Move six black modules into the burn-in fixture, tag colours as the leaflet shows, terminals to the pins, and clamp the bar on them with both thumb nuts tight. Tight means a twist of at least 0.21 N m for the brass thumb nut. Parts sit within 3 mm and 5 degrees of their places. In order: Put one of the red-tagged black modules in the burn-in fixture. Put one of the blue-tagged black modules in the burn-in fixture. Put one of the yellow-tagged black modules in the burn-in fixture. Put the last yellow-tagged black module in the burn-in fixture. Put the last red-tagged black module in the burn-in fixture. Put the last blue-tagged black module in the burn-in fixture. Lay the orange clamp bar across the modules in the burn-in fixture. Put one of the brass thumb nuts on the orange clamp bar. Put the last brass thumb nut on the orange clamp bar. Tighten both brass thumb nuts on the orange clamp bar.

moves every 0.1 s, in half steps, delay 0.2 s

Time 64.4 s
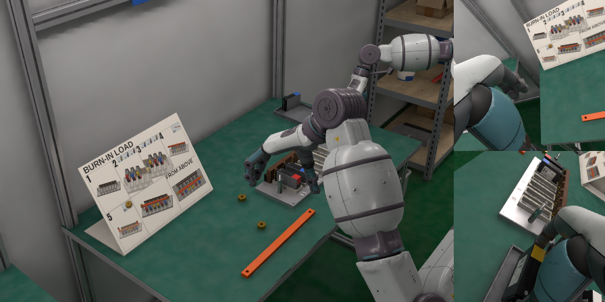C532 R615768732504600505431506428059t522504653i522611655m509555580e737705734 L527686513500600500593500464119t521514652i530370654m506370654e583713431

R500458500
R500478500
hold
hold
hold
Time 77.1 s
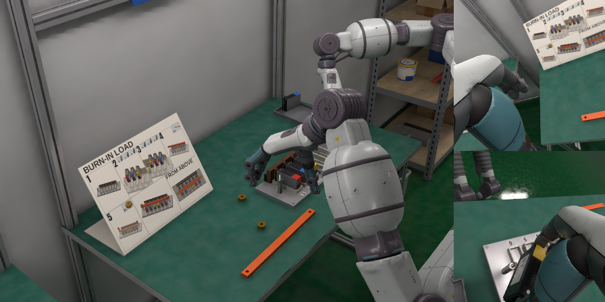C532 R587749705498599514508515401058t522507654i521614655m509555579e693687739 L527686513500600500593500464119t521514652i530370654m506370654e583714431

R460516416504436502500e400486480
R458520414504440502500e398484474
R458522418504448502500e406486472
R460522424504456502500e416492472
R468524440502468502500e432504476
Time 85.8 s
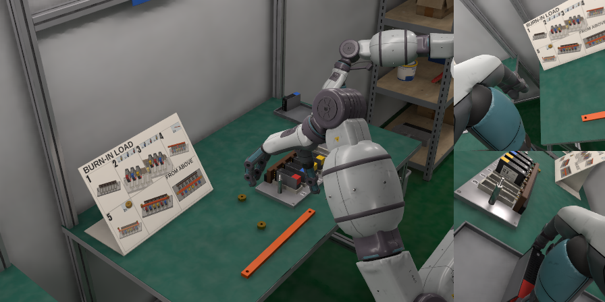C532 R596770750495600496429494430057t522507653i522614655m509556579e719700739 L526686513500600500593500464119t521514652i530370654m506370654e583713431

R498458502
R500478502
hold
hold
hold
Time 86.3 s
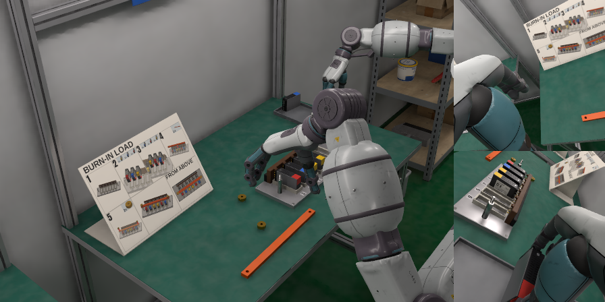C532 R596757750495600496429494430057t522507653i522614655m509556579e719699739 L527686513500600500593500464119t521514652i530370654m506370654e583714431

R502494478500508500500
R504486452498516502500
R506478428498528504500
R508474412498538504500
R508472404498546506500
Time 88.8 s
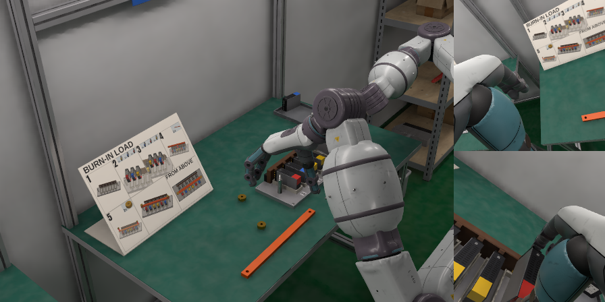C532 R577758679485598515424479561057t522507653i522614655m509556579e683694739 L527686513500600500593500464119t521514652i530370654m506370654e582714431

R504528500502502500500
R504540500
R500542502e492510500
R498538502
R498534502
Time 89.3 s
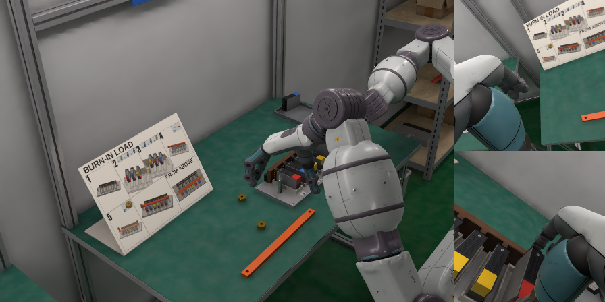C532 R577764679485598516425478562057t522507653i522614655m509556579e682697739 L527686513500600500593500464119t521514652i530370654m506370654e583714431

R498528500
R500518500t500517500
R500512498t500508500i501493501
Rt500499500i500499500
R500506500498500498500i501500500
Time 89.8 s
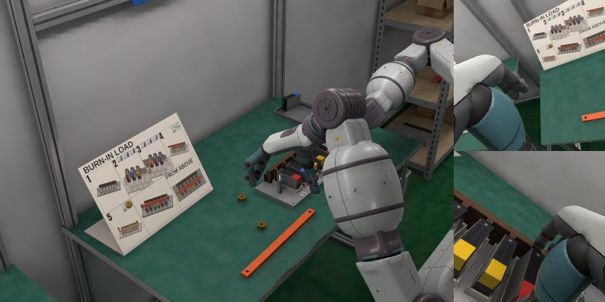C532 R577771680485597517425478562057t522507653i522614655m509556579e680699739 L527686513500600500593500464119t521514652i530370654m506370654e583713431

Rt500499500i500500501
Rt500499500i500500501
Rt500498500i500501500
Rt500494500i500506499m500500501
Rt500491500i500509499m500499507
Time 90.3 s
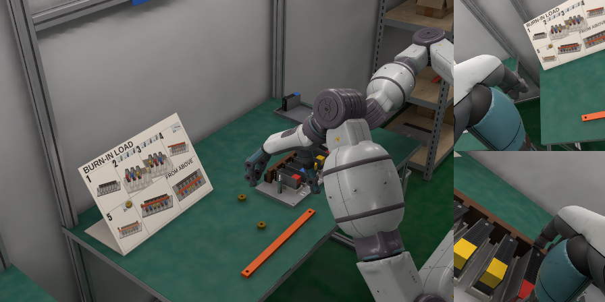C532 R577771679485597516425478562060t521505653i521616656m509556579e680700739 L527686512500600500593500464119t521514652i530370654m506370654e583713431

Ri500511498m500498509
Rt500496500i500509498m500499509
Rm500500506
Rm500501504
hold
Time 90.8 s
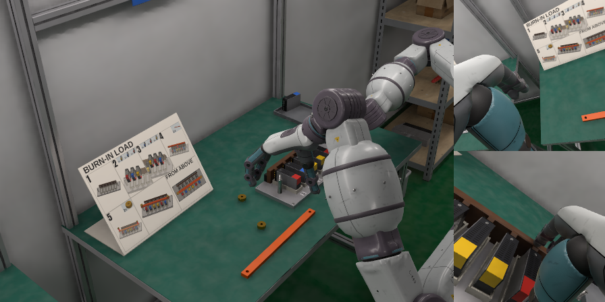C532 R577772679485598516424478562075t521496653i521628653m509554589e680700739 L526686513500600500593500464119t521514652i530370654m506370654e583714431

Ri501500500m499500502
Ri501499500
Rm500500501
Ri500500499
hold
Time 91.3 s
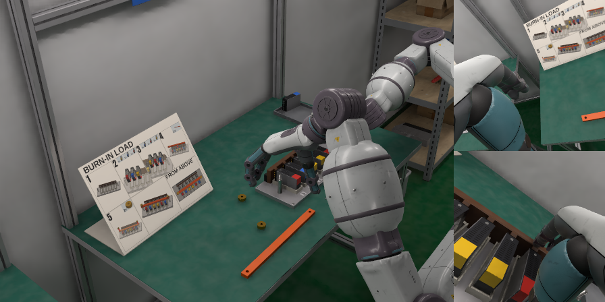C532 R577771679485598516425478562074t521495653i522625654m508554593e680700739 L527686513500600500593500464119t521514652i530370654m506370654e583713431

R500488506
R498468518t500498500i500505498
R494456546498510500500t500496500i500507498e528476502
R488458578496522498500i499506498
R484472604496534496500i499503499
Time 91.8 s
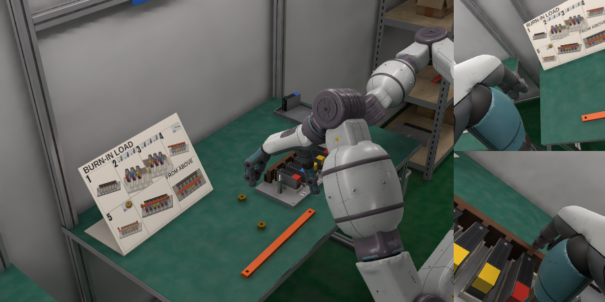C532 R576767682485598516425479562074t521494653i522622655m509554593e682699739 L526686513500600500593500464119t521514652i530370654m506370654e583714431

R481488616494542496500i500499500
R479498620494550496500i500497501e492492500
R479498620494554496500
R479498616494558496500
R481498614492560498500
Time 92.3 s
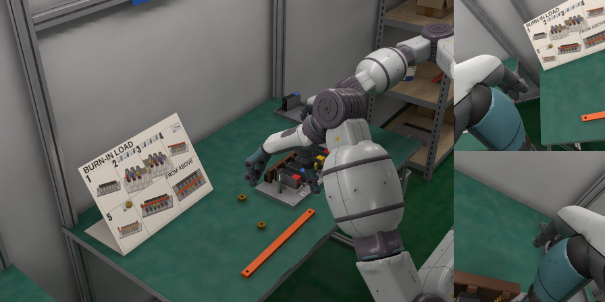C532 R572762710494599514451485586078t521491653i521625654m509554593e687696740 L527686513500600500593500464119t521514652i530370654m506370654e582714431

R483498612492562498500e458494494
R485498614492562500500e454492492
R483496612494562500500e452496492
R485500612494562500500e452504492
R483500614494560502500e446504490 Le496502504
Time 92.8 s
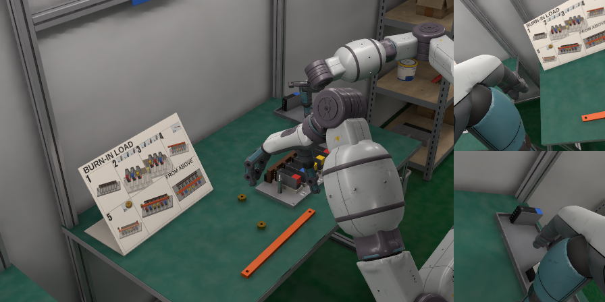C532 R568762740501600505504495600078t521491653i521624654m509554593e678695739 L527686513500600500593500464119t521514652i530370654m506370654e583713431

R481500616494558504500e446506488
R481498618496556506500e440500484
R483502618496554504500
R481496614498548504500
R486506604500540504500
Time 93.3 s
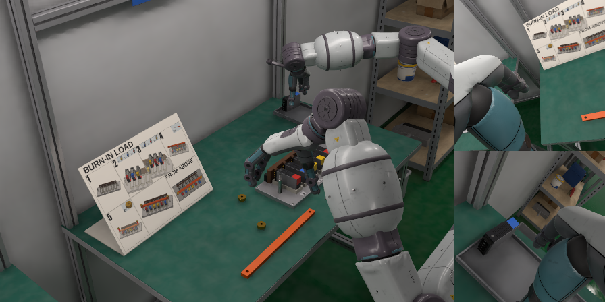C532 R563762770499600497554503584078t521491653i521624654m509554593e665696736 L527686513500600500593500464119t521514652i530370654m506370654e582714431

R488506588502528504500
R492512568502518502500
R496510540502510502500
R498506516
R498500504504500500500
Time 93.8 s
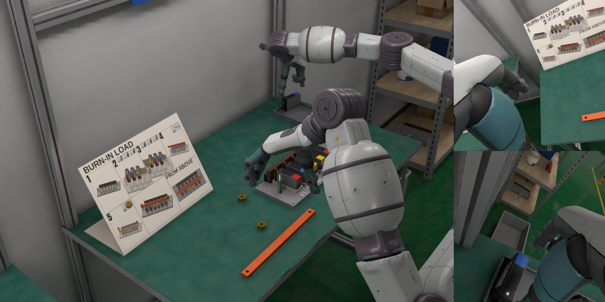C532 R560763792495600494575507566078t521491653i521624654m509554593e647699729 L526686513500600500593500464119t521514652i530370654m506370654e583713431

R498500500
hold
R498514500
R498534500502498500500e500506500
R498546500
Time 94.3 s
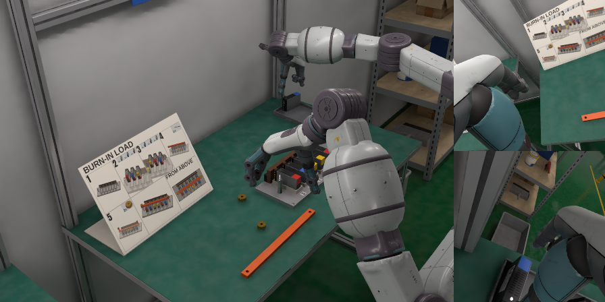C532 R560763793495600496576507565078t521491653i521624654m509554593e645699728 L527686513500600500593500464119t521514652i530370654m506370654e583713431

R498546500502500500500
R498540500
R500532500
R500518502
hold
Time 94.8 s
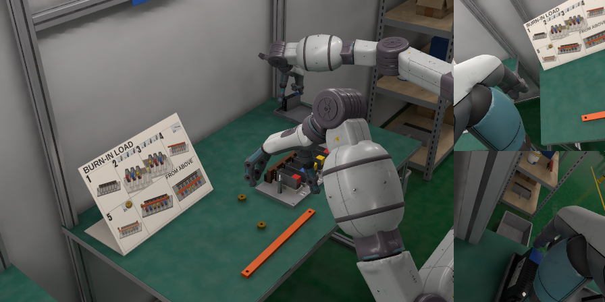C532 R559774793495600497575506566078t521491653i521624654m509554593e644703728 L527686513500600500593500464119t521514652i530370654m506370654e583713431

R500502500
Rt500499500
Rt500502500i500496500
Rt500506500i500493500
Rt500510500i500491500
Rt500508499i500491500
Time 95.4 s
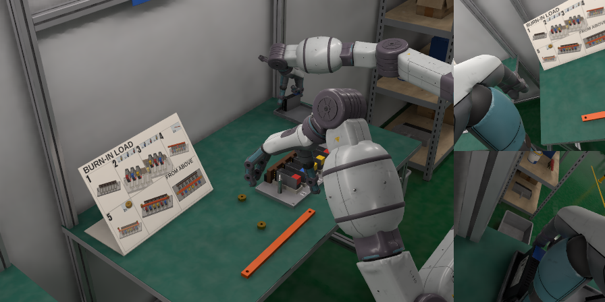C532 R559776794495600497575506566075t521492653i521621655m509554593e644705727 L527686513500600500593500464119t521514652i530370654m506370654e583713431

Rt500507499i500496500
Rt500503500i500501500
Rt500503500i500497500m500500499
Rt500509501i501488501m500500497
Rt500516501i501482501m500499496
Rt500518500i501482500m500500496
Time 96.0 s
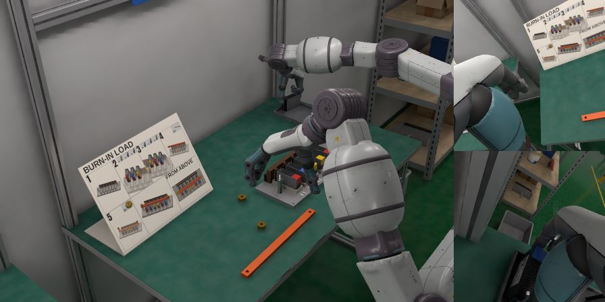C532 R559776794495600497575506566060t522503653i521613655m509554593e644705727 L527686513500600500593500464119t521514652i530370654m506370654e583713431

Rt500519500m500500496
Rt501518500m500500496
Rm500500496
Ri501482500m500500496
hold
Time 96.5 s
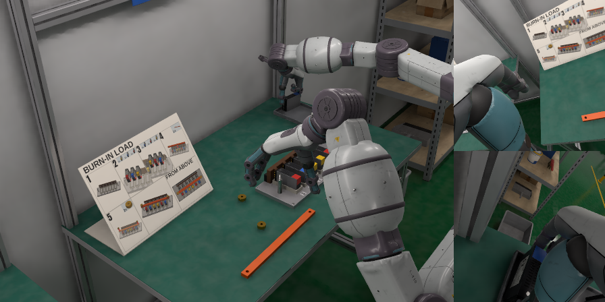C532 R559776794495600497575506566058t521504653i521611655m509554586e644705727 L527686513500600500593500464119t521514652i530370654m506370654e583713431

Rm500500496
hold
R502500500
Rm500501498
hold
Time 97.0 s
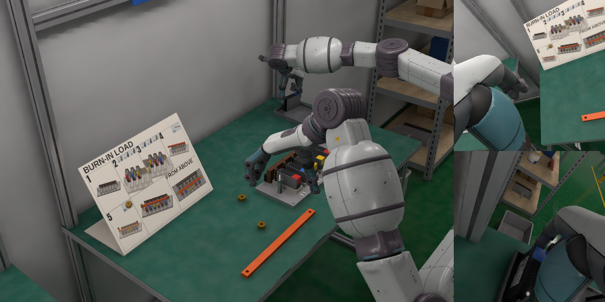C532 R559776794495600497575506566058t521504653i521611655m509554580e644705727 L527686513500600500593500464119t521514652i530370654m506370654e583713431

hold
R500492500
R500482500
R500466500
R500450500
R500434500
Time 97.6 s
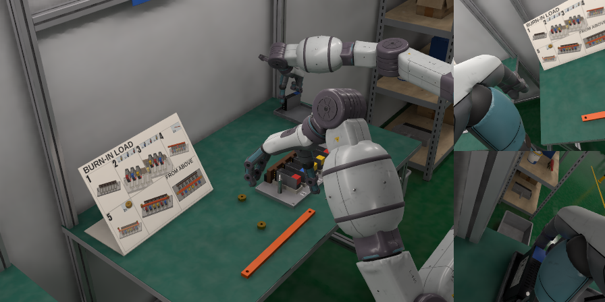C532 R559775794495600497575506566059t521504653i521611655m509555579e644704728 L526686513500600500593500464119t521514652i530370654m506370654e583713431

R500430498e504464500
R500442498
R500458498
R500480500
hold
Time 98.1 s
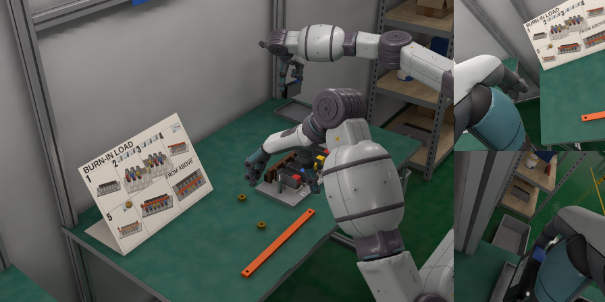C532 R559759794495600497575506566059t521504653i521611655m509555578e645697728 L527686513500600500593500464119t521514652i530370654m506370654e583713431

hold
R500498500
R502498496500498498500
R504496480500486500500
R508496462500470500500
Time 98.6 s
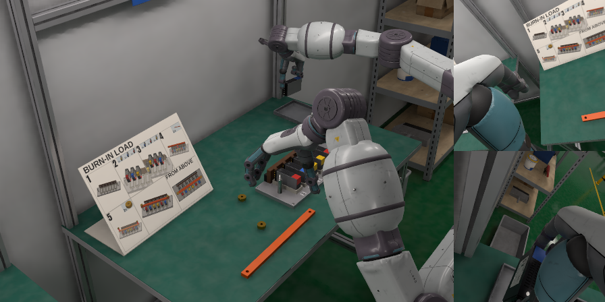C532 R559757794495600497575506566059t521504653i521611655m509555578e645696728 L526686513500600500593500464119t521514652i530370654m506370654e583713431

R516494448498454502500
R520492438498440502500e600488536
R520490432496432502500e608486530
R518490432496426500500
R514490436496424500500
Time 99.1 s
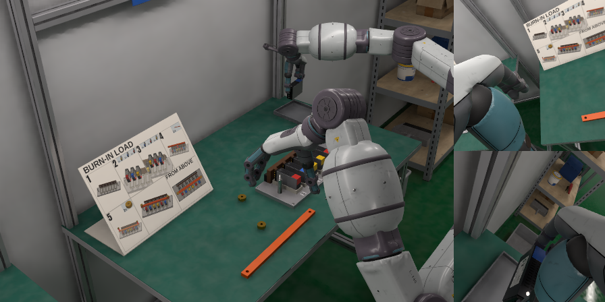C532 R562756783496600496551505586059t521504653i521611655m509555578e662694735 L526686513500600500593500464119t521514652i530370654m506370654e583713431

R514498440496424500500
R512494444494424502500
R512494448494422502500e582504508
R514494448494422500500e574500506
R512494448496422500500
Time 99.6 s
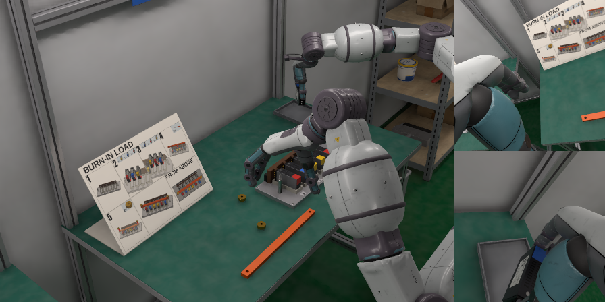C532 R566755767501600493486507599059t522504653i521611655m509555578e685695740 L526686513500600500593500464119t521514652i530370654m506370654e583713431

R510494448496422500500
R510494452496422500500
R512494452496424500500
R512496452496424498500
R510494452496422498500e520500500
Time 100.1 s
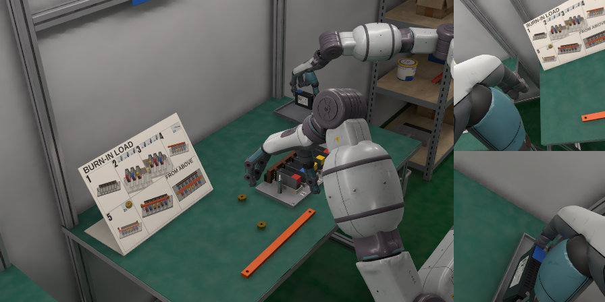C532 R570754753508599494425510566059t521504653i521611655m509555578e701697740 L527686513500600500593500464119t521514652i530370654m506370654e583714431

R508494452496422498500e510496500
R510492452496422498500e502498500
R510494452496424498500e494502500
R510494452498424498500e484498502
R510496452498422498500
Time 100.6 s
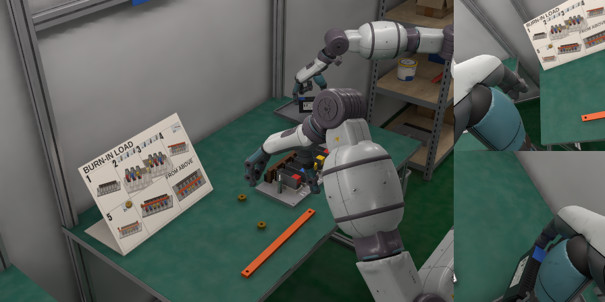C532 R573753741513599501401513502059t522504653i521611655m509555578e705697740 L527686513500600500593500464119t521514652i530370654m506370654e583714431

R510494450498422498500
R512494450500422496500
R512494450500422496500
R512494450500422496500e456496500
R514496448500424498500e456490500
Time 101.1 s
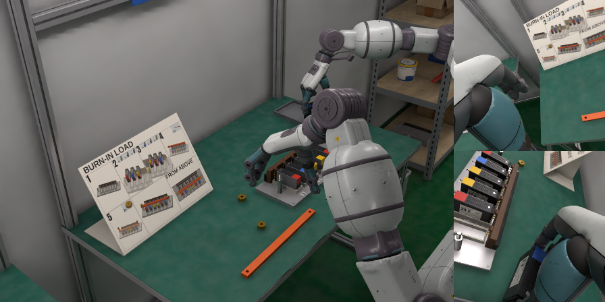C532 R576751728511599510423515438059t522504653i521611655m509555578e700698740 L527686513500600500593500464119t521514652i530370654m506370654e583714431

R514494446500424498500t499518500i502482500
R514494444502422496500
R512492444502422496500
R514496442502424498500e454494496
R516496440502424498500e452488494
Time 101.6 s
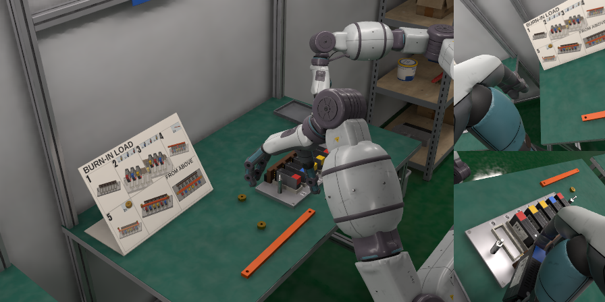C532 R580750715502599517482517403059t521504653i521611655m509555578e689697740 L527686513500600500593500464119t521514652i530370654m506370654e582714431

R518496436502424498500
R518502434502424498500
R516514436502430498500t502518500
R514524444500440498500e464500494
R510534460500456498500
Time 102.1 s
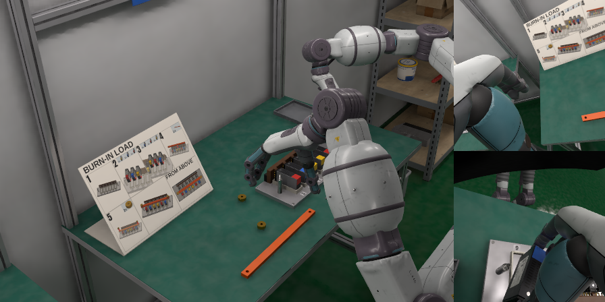C532 R584750699490598516548519414059t520504653i522611655m509555578e679696739 L527686513500600500593500464119t521514652i530370654m506370654e583713431

R506536478500470500500
R504526490500484500500
hold
hold
hold
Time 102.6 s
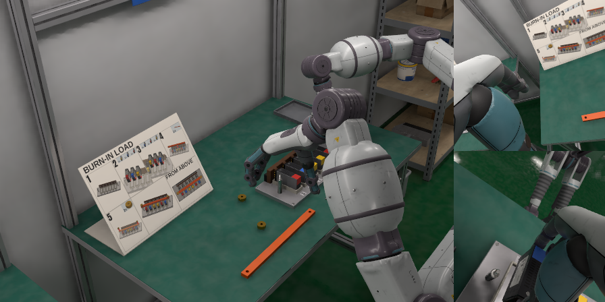C532 R586758690485598512575520437059t521504653i522611655m509555578e673697738 L526686513500600500593500464119t521514652i530370654m506370654e583713431

R498516500498502500500
R494532500498504502500
R494542502
R494538504
R496536502
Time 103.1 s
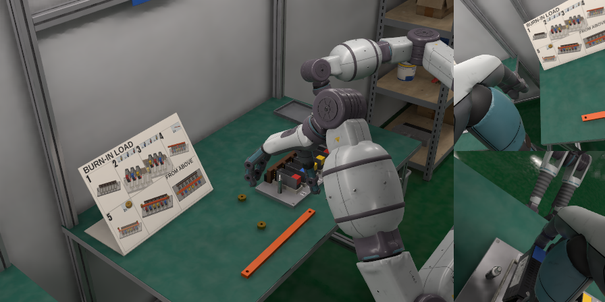C532 R586762690484598512574520436059t521504653i522611655m509555578e673699738 L527686513500600500593500464119t521514652i530370654m506370654e583713431

R498530500
R500522500e500502500
R500514500t501513500i501487500e500498500
R500506500t500504500i500496500
Rt499500500i500501500
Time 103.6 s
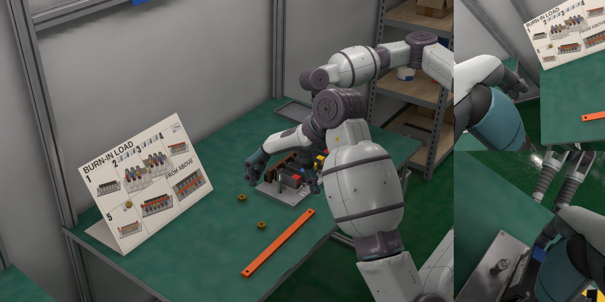C532 R585770690484598512574520436059t521504653i522611655m509555578e672702738 L526686513500600500593500464119t521514652i530370654m506370654e583713431

Rt500500501
Ri500501500
Rt500499500
Rt500497499i500503500
Rt500493499i500508500m500499504
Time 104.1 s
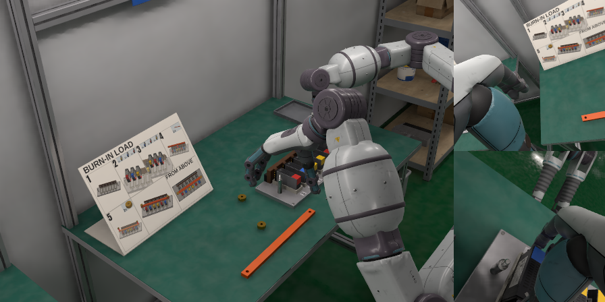C532 R585771690483598512574520436062t521502654i521613655m509555578e672702738 L527686513500600500593500464119t521514652i530370654m506370654e583713431

Rt500492500i500506500m500498508
Rt501494500i500503500m500498509
Rt501497500m500500508
Rm500501506
hold
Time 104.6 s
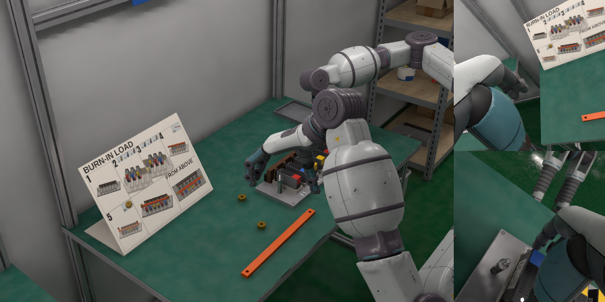C532 R585771690484598512574520436073t521493653i521620655m509553587e672702738 L527686513500600500593500464119t521514652i530370654m506370654e583713431

Rt500501500m500501502
hold
Rt500502500
Li499500500m500508500
Rt500502500 Li496500500m500532494
Rt500502500 Li493500499m501561471
Li493500499m502562446
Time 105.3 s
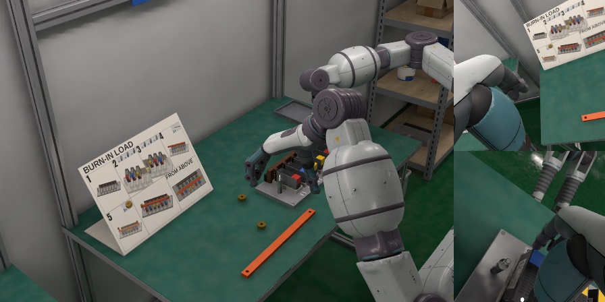C532 R585771690484598512574520436073t522494653i521620655m509555592e672702738 L527686513500600500593500464119t521514652i529370654m506376654e583713431

Rt500502501 Lm502536454
hold
Rt499502501 Lm501503491
Lm501501493
hold
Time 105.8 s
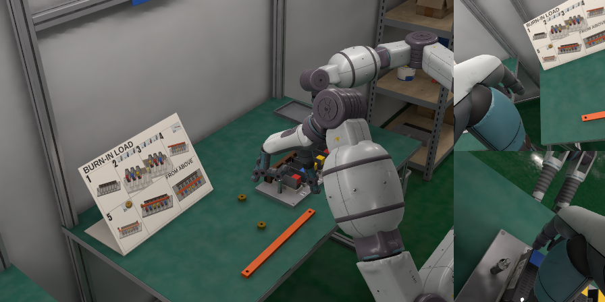C532 R585771690484598512574520436072t522495653i521620655m509555592e672702738 L527686513500600500593500464085t521514652i521371653m508445599e583713431

hold
hold
Rt500501500
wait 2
Rt500501499
hold
R502490502 L500510506t500497501i500510502e506496494
R508468508 L502528520500502500500t500494501i500513502e522484480
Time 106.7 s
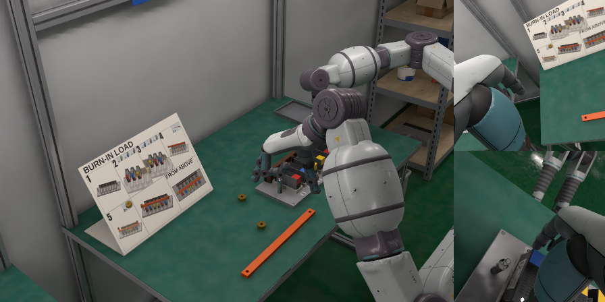C532 R585771690484598512574520436071t521495653i521620655m509555592e672702738 L527686513500600500593500464085t521514652i521371653m509446593e583713431

R516452514500514500500 L504550538500504500500t500491501i500514501e536478466
R524448522498538498500t500500501 L508570552500506500500t500490500i500511500e530488474
R532460530496560496500 L508586562502508500500t500490500i500510500
R530466532494572496500 L504596568502508500500t500490500i500510496
R530476532494574496500e586496508 L504600570502510500500t500490500i501510491
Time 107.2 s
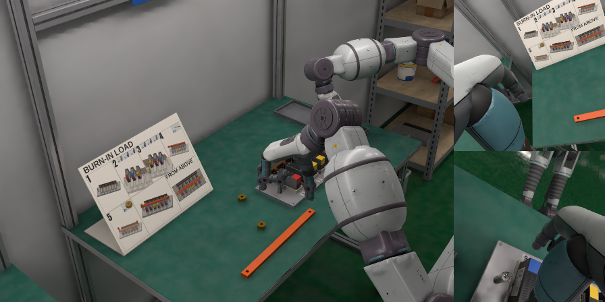C532 R589761694487598514562519424071t521496653i521620655m509555592e678700739 L527698521500600499592499461064t522502653i521389654m509446593e588710427

R530478530494576498500e590496504 L506600570502512502500t500490499i502510486e494532512
R530480528492576500500e594500500 L508600570502512502500t500490494i502509485e492536514
R530480528492576502500t500499500 L508598572502512502500t501489487i501504492e486540522
R530486530494576502500 L506602572500512500500t502489482i501503496e480550528
R528486528494576502500 L506600572500512500500t502491487i501504499
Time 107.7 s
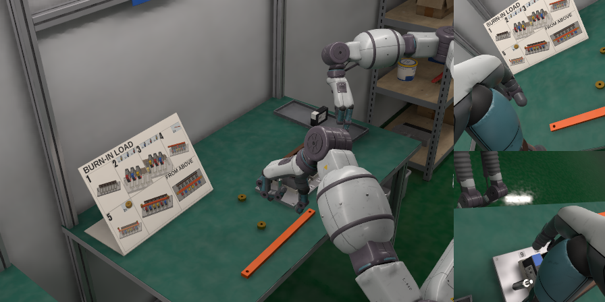C532 R597755702499599513499513401071t521496654i521620655m509555592e700699741 L529724539500600500588500453038t522485649i524408637m509446593e586719429

R528486528494576502500 L506602570502512500500t501496493e484568534
R528486528494576504500 L506602568502512500500t500498498e486578540
R528484528494576506500 L506600568500512502500t500499499e486572544
R530482528496576506500 L506600570500510502500t500498500e486566544
R534484530496576506500 L504598568500508502500e490564542
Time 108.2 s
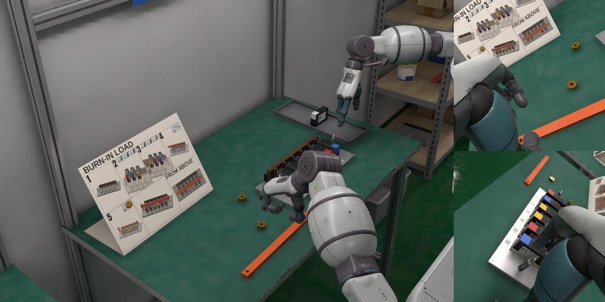C532 R605751709505600506435508425072t521495654i521620655m509555592e724701738 L530750558500600500582500443025t524474633i525412635m509446593e581736438

R534484532498576508500 L504590562500508500500e492558542
R536482532498572508500 L504578550
R536482530500566506500 L504564536500504502500
R534482528500556506500 L502546522
R530484526502544504500
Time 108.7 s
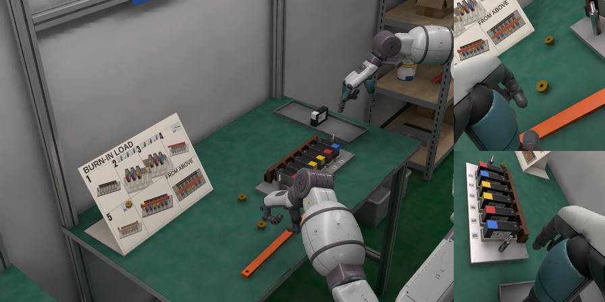C532 R613747717503600500402502482072t521495654i521620655m509555592e748703730 L531774574500600500578500438023t524473634i525412635m509446593e578751450

R522488520502530502500 L500506502502500500500
R510494510502514502500 L500500500
hold
R500502500500500500500
R500502500
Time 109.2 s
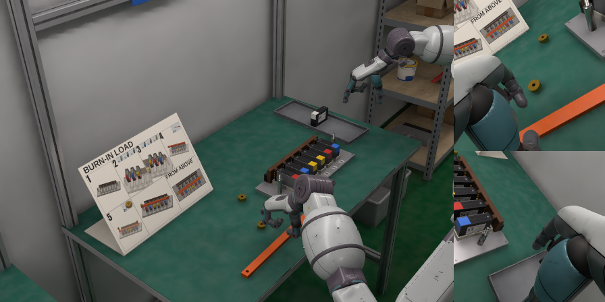C532 R619743722499600500401499512072t521495654i521620655m509555592e758704725 L531778576500600501578501437023t524473634i525412635m509446593e579755451

L498508500
L496526500
L496540502
L498544502
L498538500
